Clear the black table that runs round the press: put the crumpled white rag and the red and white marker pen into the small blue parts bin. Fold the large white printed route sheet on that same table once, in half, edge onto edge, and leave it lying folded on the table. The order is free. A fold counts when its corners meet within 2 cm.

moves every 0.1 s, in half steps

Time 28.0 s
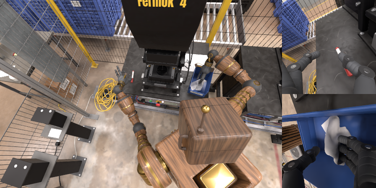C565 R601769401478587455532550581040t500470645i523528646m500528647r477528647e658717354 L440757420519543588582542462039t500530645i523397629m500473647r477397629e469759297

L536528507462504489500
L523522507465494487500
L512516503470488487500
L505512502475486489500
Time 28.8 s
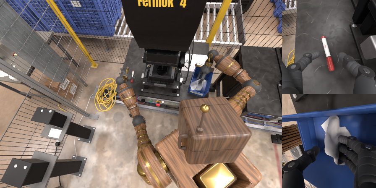C565 R601769401478587455532550581040t500470645i523528646m500528647r477528647e659716354 L446766422519572567592512462039t500530645i523397629m500473647r477397629e470746307

L502502499487486495500
L497504499487486495500
L496506500488488497500
L496502500490490498500
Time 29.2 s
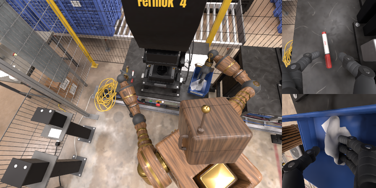C565 R600769401478587455531550581040t500470645i523528646m500528647r477528647e658718354 L446767422515578561595505471039t500530645i523397629m500473647r477397629e470743309

L499500498493490499500
L501500497493492499500
L504500498493494499500
L502500499495494498500
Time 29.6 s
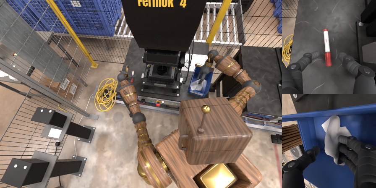C565 R601769401478586455531550581040t500470645i523528646m500528647r477528647e658717354 L446767421512581558597502477039t500530645i523397629m500473647r477397629e470741311

R500500500 L500500500497494499500
L499498498497496499500
L499498498
hold
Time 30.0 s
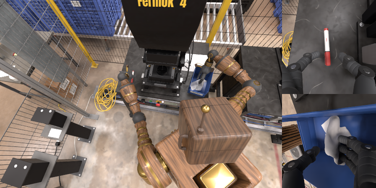C565 R601769401478587455532550581040t500470645i523528646m500528647r477528647e659717354 L446767421511582556598501480039t500530645i523397629m500473647r477397629e470740311

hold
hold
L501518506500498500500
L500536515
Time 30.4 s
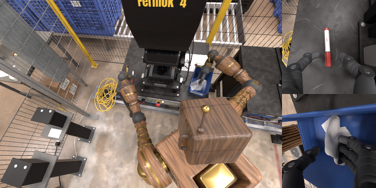C565 R601769401478587455532550581040t500470645i523528646m500528647r477528647e659717354 L446770422511582556598501480039t500530645i523397629m500473647r477397629e470740311

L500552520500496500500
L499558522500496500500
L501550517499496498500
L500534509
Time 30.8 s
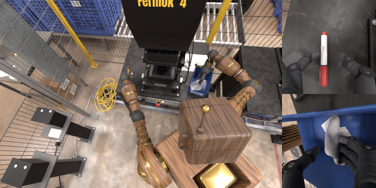C565 R601769401478586455532550581040t500470645i523528646m500528647r477528647e659717354 L446781427510582556598500483039t500530645i523397629m500473647r477397629e469736313

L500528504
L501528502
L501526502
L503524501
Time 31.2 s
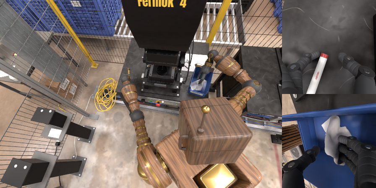C565 R601769401478587455531550581040t500470645i523528646m500528647r477528647e659717354 L446786427510582557599500483040t500529645i523397629m500472647r477397629e468734313

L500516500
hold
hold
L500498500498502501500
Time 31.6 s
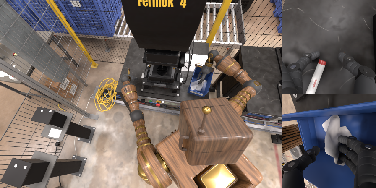C565 R601769401478587455531550581040t500470645i523528646m500528647r477528647e659717354 L446786427510582557598500483039t500529645i523397629m500472647r477397629e468734314

L499480498496504502500
L494458492496508502500
L488446479495512503500
L475464456492516502500
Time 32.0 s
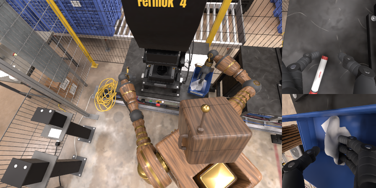C565 R601769401478586455531550581040t500470645i523528646m500528647r477528647e658717354 L444778424513584553597500476040t500530645i523397629m500472647r477397629e467734313

L463484440490520502500
L456500434487520501500
L461502439487520501500
L472510453490516502500
